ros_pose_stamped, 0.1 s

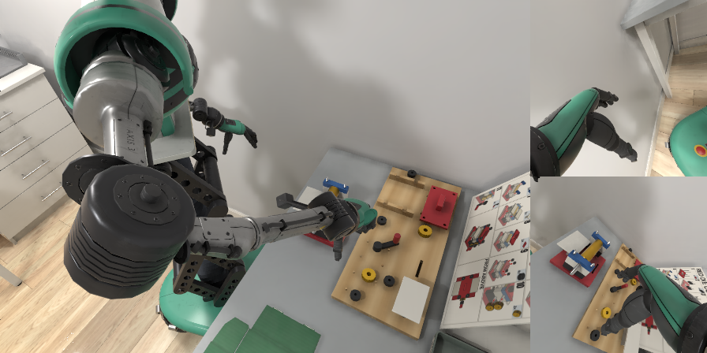R 345 -346 938, 7 -6 -100, 70 71 1, 96, tips 14 -9 124, 24 102 125, 7 102 125, -10 40 66, -21 39 59. L 185 247 744, 0 0 -100, -100 0 0, 96, tips 15 12 123, 21 -106 124, 4 -106 125, -13 -107 122, -28 -104 102. Base. Camera 126 -722 1579, 10 69 -72, 97 -24 -9
right_pose: {position: {x: 0.3452, y: -0.3459, z: 0.9377}, orientation: {x: 0.380, y: 0.924, z: -0.015, w: 0.046}}
right_gripper: {position: 0.0957}
right_thumb: {thumb_x: 0.0145, thumb_y: -0.0086, thumb_z: 0.1240}
right_index: {index_x: 0.0240, index_y: 0.1023, index_z: 0.1253}
right_middle: {middle_x: 0.0065, middle_y: 0.1019, middle_z: 0.1253}
right_ring: {ring_x: -0.0098, ring_y: 0.0403, ring_z: 0.0659}
right_little: {little_x: -0.0209, little_y: 0.0395, little_z: 0.0594}
left_pose: {position: {x: 0.1846, y: 0.2466, z: 0.7444}, orientation: {x: -0.706, y: 0.708, z: 0.000, w: 0.001}}
left_gripper: {position: 0.0960}
left_thumb: {thumb_x: 0.0150, thumb_y: 0.0120, thumb_z: 0.1231}
left_index: {index_x: 0.0211, index_y: -0.1057, index_z: 0.1242}
left_middle: {middle_x: 0.0040, middle_y: -0.1062, middle_z: 0.1253}
left_ring: {ring_x: -0.0125, ring_y: -0.1069, ring_z: 0.1215}
left_little: {little_x: -0.0282, little_y: -0.1044, little_z: 0.1022}
base: {forward: 0.0000, left: 0.0000, turn_left: 0.000}

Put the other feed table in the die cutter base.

right_pose: {position: {x: 0.3780, y: -0.3965, z: 0.9295}, orientation: {x: 0.379, y: 0.924, z: -0.015, w: 0.046}}
right_gripper: {position: 0.0956}
right_thumb: {thumb_x: 0.0145, thumb_y: -0.0084, thumb_z: 0.1241}
right_middle: {middle_x: 0.0065, middle_y: 0.1016, middle_z: 0.1253}
right_ring: {ring_x: -0.0099, ring_y: 0.0402, ring_z: 0.0654}
right_little: {little_x: -0.0214, little_y: 0.0395, little_z: 0.0587}
left_pose: {position: {x: 0.1846, y: 0.2465, z: 0.7444}, orientation: {x: -0.707, y: 0.708, z: 0.000, w: 0.001}}
